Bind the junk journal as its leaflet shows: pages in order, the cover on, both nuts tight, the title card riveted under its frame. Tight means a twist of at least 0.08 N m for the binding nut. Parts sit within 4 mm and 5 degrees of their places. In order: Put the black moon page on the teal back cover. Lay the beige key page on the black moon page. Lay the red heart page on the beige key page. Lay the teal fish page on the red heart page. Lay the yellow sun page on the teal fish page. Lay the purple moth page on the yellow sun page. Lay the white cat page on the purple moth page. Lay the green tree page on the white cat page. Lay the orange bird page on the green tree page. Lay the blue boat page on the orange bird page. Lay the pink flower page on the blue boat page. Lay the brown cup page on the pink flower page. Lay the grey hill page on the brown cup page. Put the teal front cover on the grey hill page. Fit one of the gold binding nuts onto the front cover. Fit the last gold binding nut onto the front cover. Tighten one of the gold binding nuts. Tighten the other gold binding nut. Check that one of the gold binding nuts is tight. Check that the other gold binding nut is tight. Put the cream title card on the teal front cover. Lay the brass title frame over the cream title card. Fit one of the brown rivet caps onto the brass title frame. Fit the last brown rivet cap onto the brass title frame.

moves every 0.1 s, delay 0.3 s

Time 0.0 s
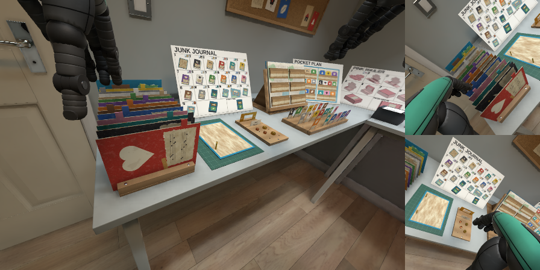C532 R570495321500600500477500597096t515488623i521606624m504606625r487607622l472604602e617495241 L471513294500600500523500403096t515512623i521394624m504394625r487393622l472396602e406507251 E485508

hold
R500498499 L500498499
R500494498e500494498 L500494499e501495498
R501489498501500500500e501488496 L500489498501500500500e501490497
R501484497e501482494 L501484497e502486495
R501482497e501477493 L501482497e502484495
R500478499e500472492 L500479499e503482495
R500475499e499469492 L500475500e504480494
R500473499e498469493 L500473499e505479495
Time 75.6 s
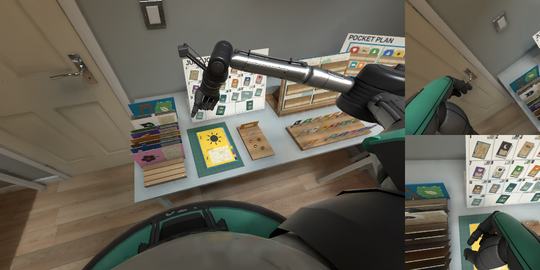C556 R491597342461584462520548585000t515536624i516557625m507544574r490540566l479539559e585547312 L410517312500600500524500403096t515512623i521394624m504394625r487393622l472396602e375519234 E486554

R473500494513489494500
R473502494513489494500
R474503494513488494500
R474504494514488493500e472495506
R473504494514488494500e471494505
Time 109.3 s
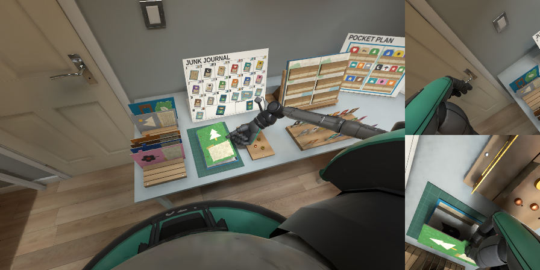C556 R531636339405520478522597494000t515540624i516552625m506545562r490543556l478542551e609561285 L410517312500600500524500403096t515512623i521394624m504394625r487393622l472396602e375519233 E486554

hold
hold
Rt502507498i501494498
Rt500502499i500498499
Rt500499500i500501500
Rt500499500i500501500
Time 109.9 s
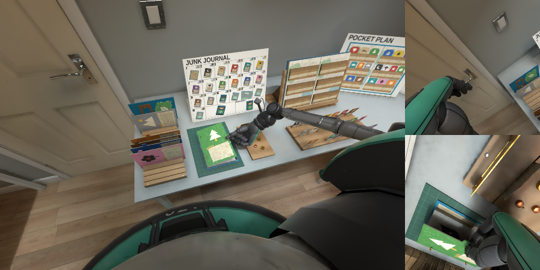C556 R531637339405520478522597494000t515540624i516552625m506545562r490543556l478542551e608562285 L410517312500600500524500403096t515512623i521394624m504394625r487393622l472396602e375519233 E486554

Rt501498500i500502500
Rt501498500i500502500
Rt500496500i499505500m500500502r500499501l500499501
Rr500499502
Rm500499507r500498506l501498505
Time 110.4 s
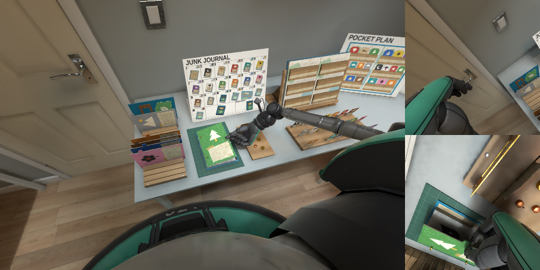C556 R531637339405520478522597494000t515538624i516555626m506545562r490543556l478542551e608562285 L410517312500600500524500403096t515512623i521394624m504394625r487393622l472396602e375519233 E486554

Rm500497506r500499504l501499503
R501500500m500499506l501499505
R505498501m500500505r500498503l500499504
R510495503r500498503l500499504
R515486504502497498500r500499503l500500502
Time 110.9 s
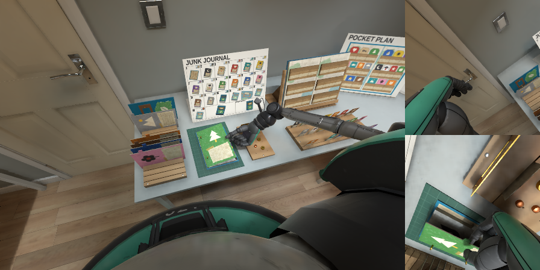C556 R531637340405520478522597494002t515535624i516559626m507543570r490541561l479540556e608562285 L410517312500600500524500403096t515512623i521394624m504394625r487393622l472396602e375519233 E486554

R515476504505494497500
R505469503509492496500r500501501
R493467501511489494500i500499500r500501502
R484468500512488493500t500505499i501494499r500501501
R479472500513487493500t500502500i500498500
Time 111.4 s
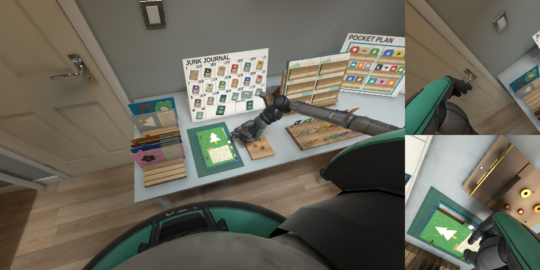C556 R537630341407525474525597501002t515535624i516559626m507543574r490539565l478539559e611558284 L410517312500600500524500403096t515512623i521394624m504394625r487393622l472396602e375519233 E486554

R476476499513487493500t500504499i500496499
R473478499512488494500t500499500i500502500
R472479498512488494500
R471479498512488494500t500498501
R471479498512488493500
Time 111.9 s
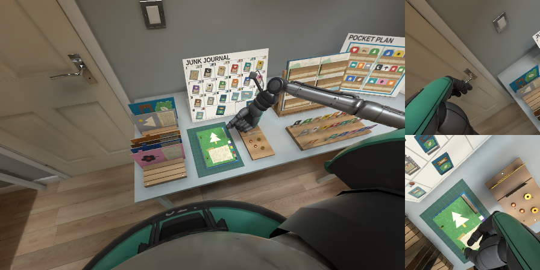C556 R528615341418544462534589530000t515538624i516555625m507543574r490540566l479539559e612552286 L410517312500600500524500403096t515512623i521394624m504394625r487393622l472396602e375519233 E486554

R470480498512487493500
R470482498513487493500e483501519
R471484498513488494500
R471485497512488494500
R471487497512488493500
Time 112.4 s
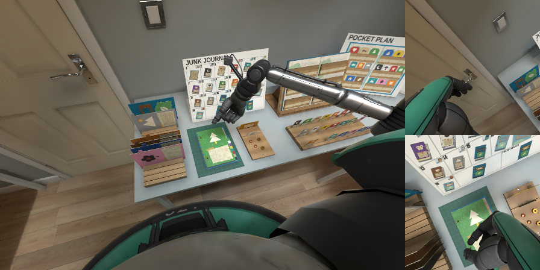C556 R511604339436564457534573559000t515536625i516558625m507543574r490540566l479539559e604554296 L410517312500600500524500403096t515512623i521394624m504394625r487393622l472396602e375519233 E486554

R471489496513488493500
R471491496513488493500
R471492496512488494500
R471494495512488494500
R472496495513488493500
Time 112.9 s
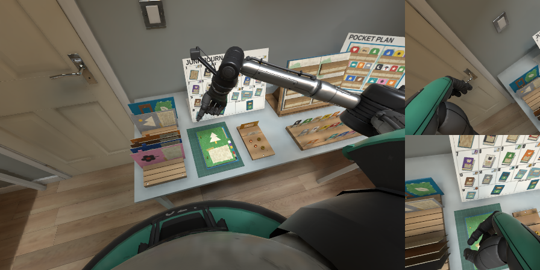C556 R498599338453579461527555579000t515536625i516558625m507543574r490540566l479539559e594555303 L410517312500600500524500403096t515512623i521394624m504394625r487393622l472396602e375519233 E486554

R472497494513487493500
R473499494512488494500
R473501494512488494500e473496510
R473502494513488493500
R472503493513488493500
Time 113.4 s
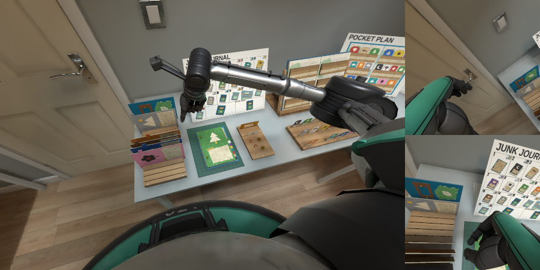C556 R482597336474593474510530595000t515536625i516558625m507543574r490540566l479539559e576555313 L410517312500600500524500403096t515512623i521394624m504394625r487393622l472396602e375519233 E486554

R472504492513488494500
R473504493513488494500
R473506493513488494500
R473510493512488494500e471496503
R476516494509491495500
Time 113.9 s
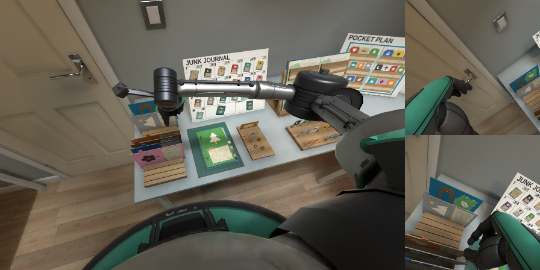C555 R469599333488599490492509599000t515536625i516558625m507543574r490540566l479539559e564555316 L410517312500600500524500403096t515512623i521394624m504394625r487393622l472396602e375520233 E486554

R481519496506494497500
R488518497503497499500
R494513498502499500500
R497506499
R499502499500500500500
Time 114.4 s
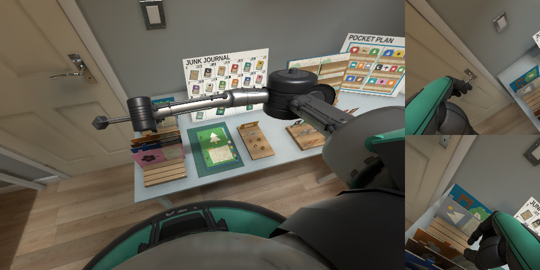C556 R457607331498600506476494597000t515536625i516558625m507543574r490540566l479539559e549555316 L410517312500600500524500403096t515512623i521394624m504394625r487393622l472396602e375519233 E486554

hold
hold
R501507499
R501515499
R501516498
R500513498
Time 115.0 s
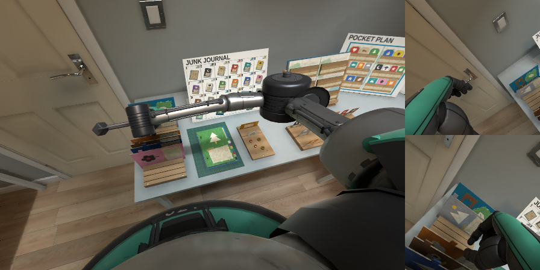C556 R456609331498600507475493597000t515536625i516558625m507543574r490540566l479539559e548557316 L410517312500600500524500403096t515512623i521394624m504394625r487393622l472396602e375519233 E486554

R500510499
R500506499
R500502499
hold
Rt500503500i500498500
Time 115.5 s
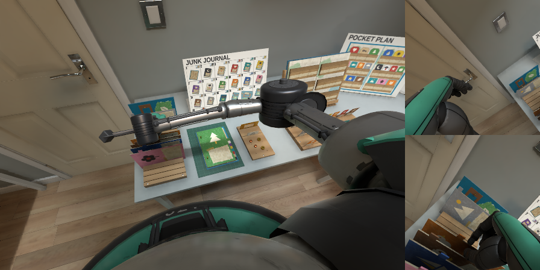C556 R456617330498600507476493597000t515536625i516558625m507543574r490540566l479539559e547560314 L410517312500600500524500403096t515512623i521394624m504394625r487393622l472396602e375519233 E486554

Rt500505500i500496500
R501500500
Rt500504500i501496500
Rt500503499i500498499
Rt500507497i501494497m500500498r500500498l500500499
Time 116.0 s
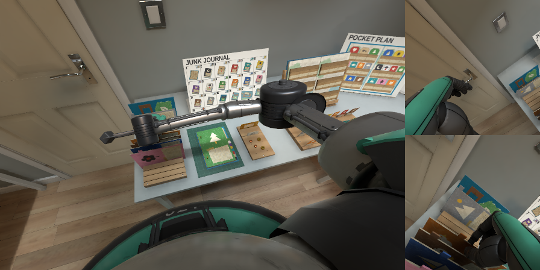C556 R456617330498600507475493597000t515540625i516555626m507543574r490540566l479539559e547560314 L410517312500600500524500403096t515512623i521394624m504394625r487393622l472396602e375519233 E486554

R500498500t500509497i501492497m500500497r500500497l501500497
R500487500m500500497
R501473500t501507497m500500497r500500497l501501497e502487506
R501458500m500500497r499500497e501480508
R499448500m500500497l500500498e500478508
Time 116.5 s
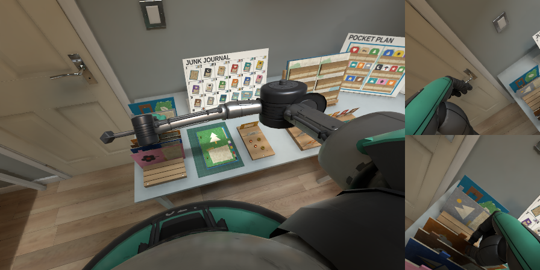C556 R456615330498600507476493597000t515542624i516554625m507543571r491540563l479539557e548559315 L410517312500600500524500403096t515512623i521394624m504394625r487393622l472396602e375519233 E486554

R498444500m500500497r500500497l500500498e497477507
R500446499499500500500e497478506
R507451501497502501500m500500497r500501497l500501498e503482505
R515460503494506503500e510489503
R524480505490509505500e520498501
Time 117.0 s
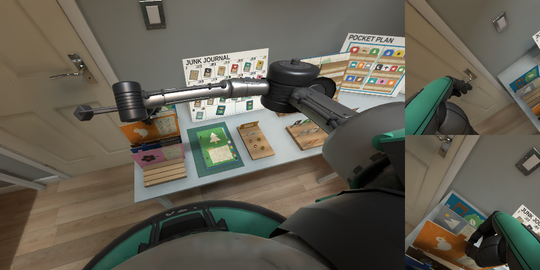C556 R456589330498600507476493597000t515542624i516554625m507544567r490540559l479540554e547548319 L410517312500600500524500403096t515512623i521394624m504394625r487393622l472396602e375519233 E486554

R530498506488511506500m500501498r500501499l500501498
R532507508487512506500
R532507508487513506500
R531508508487513506500t501508498r499502499
R532509508487513506500
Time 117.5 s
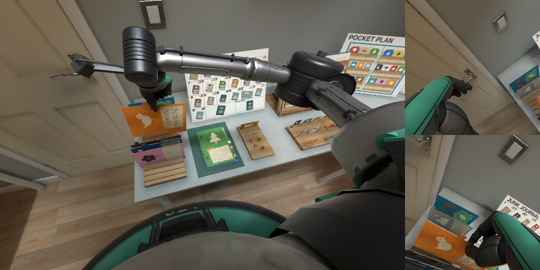C556 R468580332488599490492509599000t515542624i516554625m507545563r490542556l478542551e560548319 L410517312500600500524500403096t515512623i521394624m504394625r487393622l472396602e375519233 E486554

R532509508487512506500
R533508508487512506500e536506487
R533509507487512507500e535503486
R533510506487512506500
R532511506487512506500
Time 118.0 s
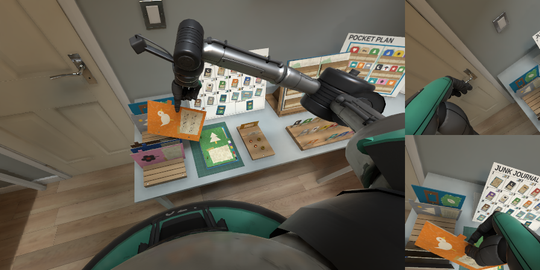C556 R485584335472592472512533594000t515542624i516554625m507545563r490543556l478542550e577553313 L410517312500600500524500403096t515512623i521394624m504394625r487393622l472396602e375519233 E486554

R530510506488512506500
R528511506488512506500
R527513505487512506500
R526515505487512506500
R525516505488512506500
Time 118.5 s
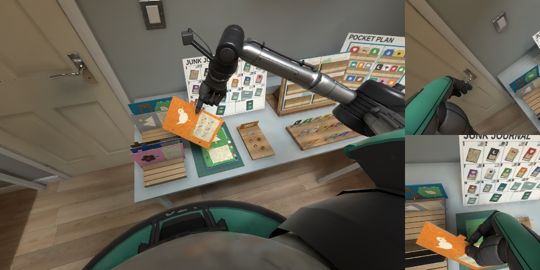C556 R499589338455580461526553581000t515542624i516554625m507545563r490543556l478542550e591555306 L410517312500600500524500403096t515512623i521394624m504394625r487393622l472396602e375519233 E486554

R523516503488512506500
R522517502488512506500
R521519501488511506500
R521521501488511506500
R520522501489512506500
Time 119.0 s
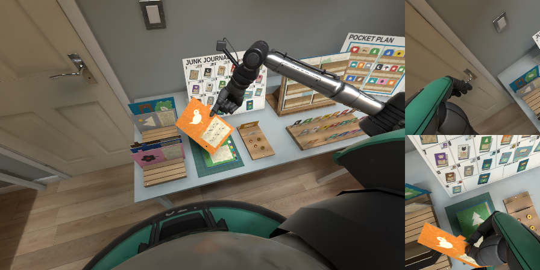C556 R512597340437564456534573559000t515542624i516554625m507545563r490543556l478542550e602555297 L410517312500600500524500403096t515512623i521394624m504394625r487393622l472396602e375519233 E486554

R519523501489512506500
R517525501489511506500
R516526501488511506500
R514527499488511506500
R514528498489511506500
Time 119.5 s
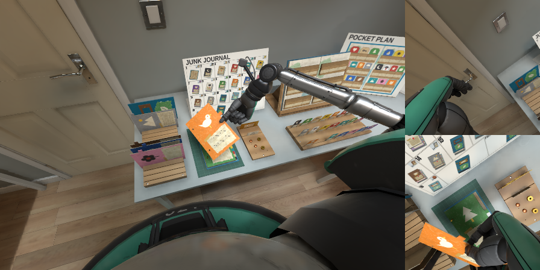C556 R522608340422547459535588533000t515542624i516554625m507545563r490543556l478542550e609555289 L410517312500600500524500403096t515512623i521394624m504394625r487393622l472396602e375519233 E486554

R513529498489511505500e501505494
R512528498489511505500e499506496
R510524498491509505500
R508520498493507504500
R506514499494506503500
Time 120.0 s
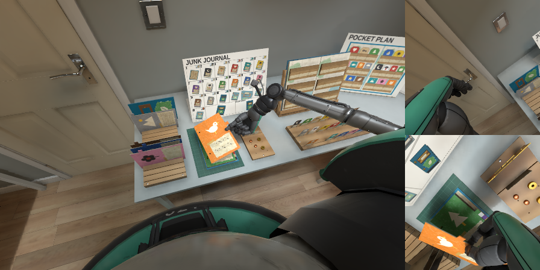C556 R529622340410529469529596507000t515542624i516554625m507545563r490543556l478542550e610559285 L410517312500600500524500403096t515512623i521394624m504394625r487393622l472396602e375520233 E486554

R504510499496504502500
R502505499498502501500
hold
hold
R497500499502499500500
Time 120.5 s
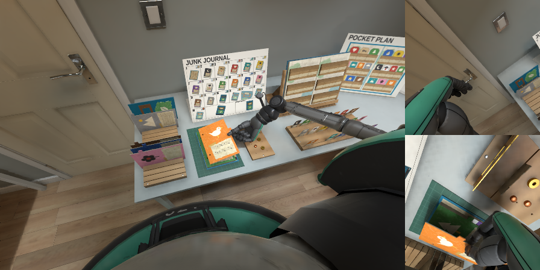C556 R532631340405520476522597493000t515542624i516554625m507545563r490543556l478542550e609562283 L410517312500600500524500403096t515512623i521394624m504394625r487393622l472396602e375520233 E486554

R495502499503499501500
R495504499
R498505500501500500500
R499505500
R499505499
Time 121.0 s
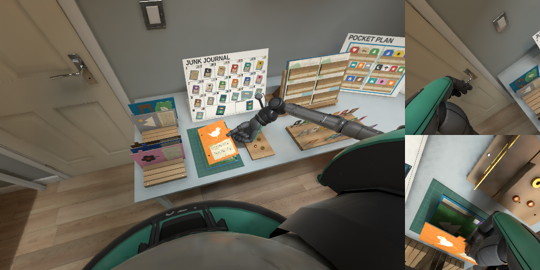C556 R531632340405520476522598495000t515542624i516554625m507545563r490543556l478542550e609563283 L410517312500600500524500403096t515512623i521394624m504394625r487393622l472396602e375519233 E486554

R498504499
R498504499
R500505500t502508497
R501506500
hold
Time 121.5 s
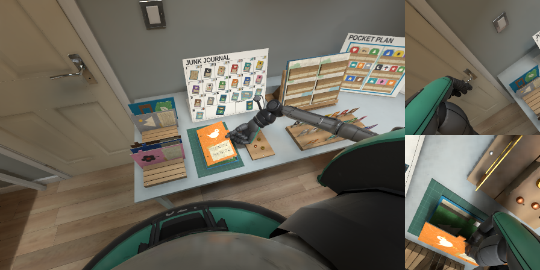C556 R530634339405520476522597496000t515542624i516554625m507545563r490543556l478542550e608564283 L410517312500600500524500403096t515512623i521394624m504394625r487393622l472396602e375519233 E486554

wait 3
Rt502506498i501494498
Rt500502499i500498499
Rt500499500i500501500
Rt500499500i500502500
Rt500499500i500502500
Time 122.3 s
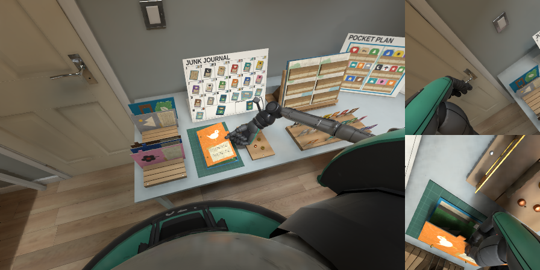C556 R530636339405520476522597496000t515540624i516555625m507545563r490543556l478542550e607565283 L410517312500600500524500403096t515512623i521394624m504394625r487393622l472396602e375519233 E486554

Rt500498500i499502500
Rt500496500i499504500
hold
Ri500502500
hold
R501500500
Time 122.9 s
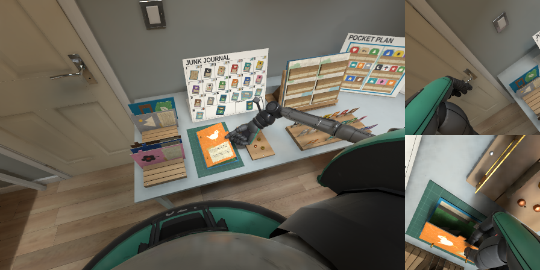C556 R530636339405520476522597496000t515537624i516559625m507545563r490543556l478542550e607565283 L410517312500600500524500403096t515512623i521394624m504394625r487393622l472396602e375519233 E486554

R505498501
R510495502
R514486503502497499500
R514478504505495497500
R506470503509492495500t500499500m500500501r500499501l500500501
R494467499511489494500t500501500i500498500m499499511r501497510l501497509
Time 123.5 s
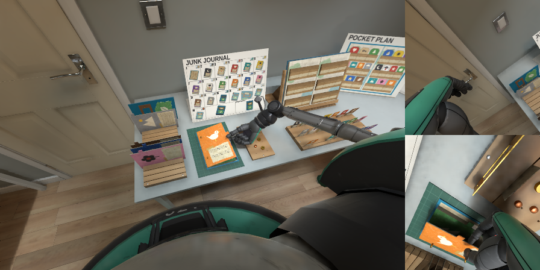C556 R533635340405521476522597496001t515536624i516560625m507545563r490543556l478542550e609563283 L410517312500600500524500403096t515512623i521394624m504394625r487393622l472396602e375520233 E486554

R485469496512488494500t500504499i500496499
R480473495512487494500t500501500i500498500m500500508r500499507
R477476495513487494500t500499500
R475479495513488493500
R474480494512488493500
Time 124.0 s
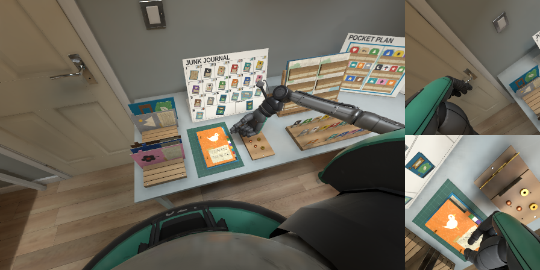C555 R532620340413535465531593519000t515538624i516557625m506543573r490540565l479539559e612555283 L410517312500600500524500403096t515512623i521394624m504394625r487393622l472396602e375519233 E486554

R473480493512488494500
R473480492512488494500
R473481492512488494500
R473482493513488493500
R473483493513488493500e484502517
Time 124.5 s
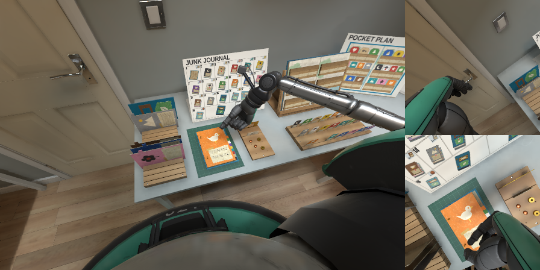C556 R519609336428555457534581547000t515536624i516557625m506544574r490540566l479539559e609556289 L410517312500600500524500403096t515512623i521394624m504394625r487393622l472396602e375519233 E486554

R473484492512488494500
R473485492512488494500
R472488491512488493500
R472490491513488493500
R473492492513488494500
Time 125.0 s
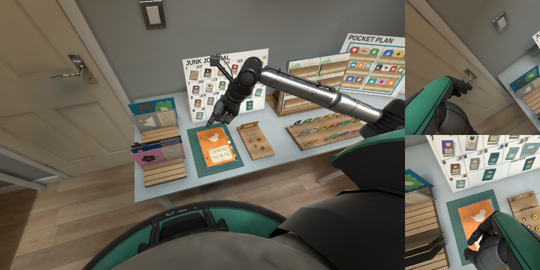C555 R507602333444571457530565569000t515536624i516557625m506544574r490540566l479539559e602558296 L410517312500600500524500403096t515512623i521394624m504394625r487393622l472396602e375520233 E486554

R473494492512488494500
R473496492512488493500
R472498491513488493500
R472500491513488494500
R473501491512488494500
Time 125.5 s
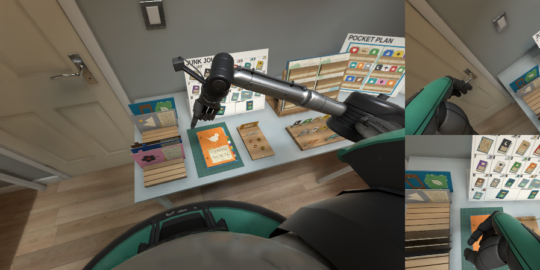C555 R493597329463586465519544588000t515536624i516557625m506544574r490540566l479539559e588560305 L410517312500600500524500403096t515512623i521394624m504394625r487393622l472396602e375520233 E486554

R474503491512488493500e470497512
R473504492513488493500
R473503493513488494500
R473504492512488494500
R473508491512488494500
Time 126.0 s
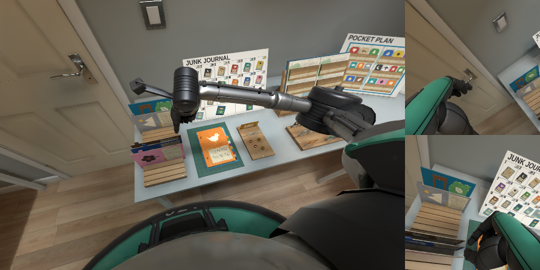C556 R477598324483597482500518598000t515536624i516557625m506544574r490540566l479539559e568560313 L410517312500600500524500403096t515512623i521394624m504394625r487393622l472396602e375520233 E486554

R472512490512489494500
R476516492510491495500
R483518494507494497500e482501499
R490516496
R495512498501499500500
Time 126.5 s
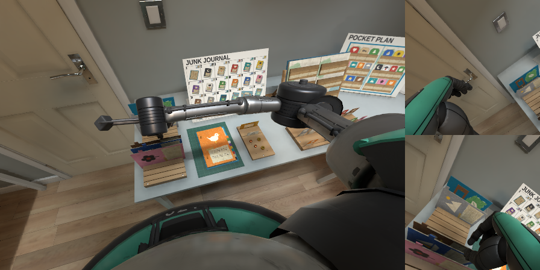C556 R464602321496600500481499598000t515536624i516557625m506544574r490540566l479539559e555560315 L410517312500600500524500403096t515512623i521394624m504394625r487393622l472396602e375519233 E486554

R499507498
R500502499
hold
hold
R499507501
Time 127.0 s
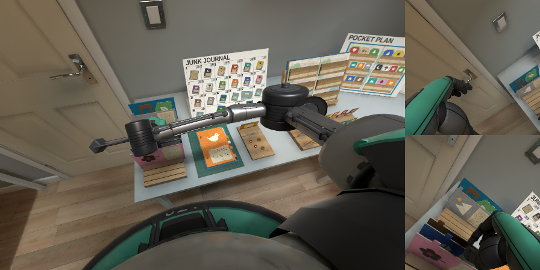C556 R459609319499600507475493597000t515536624i516557625m506544574r490540566l479539559e549562314 L410517312500600500524500403096t515512623i521394624m504394625r487393622l472396602e375519233 E486554

R498514501
R499515501
R499513500
R500509500
R500505500
